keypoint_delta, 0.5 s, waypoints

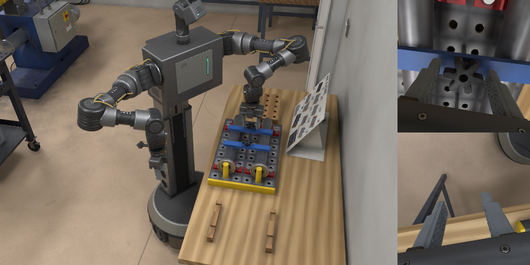R -207 1222 1204, 0 100 0, 23 0 97, 46. L 219 1237 1536, 0 100 0, 95 0 -32, 59. Base. Camera 2238, -2 64 77, 100 3 0

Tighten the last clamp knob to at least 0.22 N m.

R500500500501500500499500500 L500500500477500503521500497 B500500500
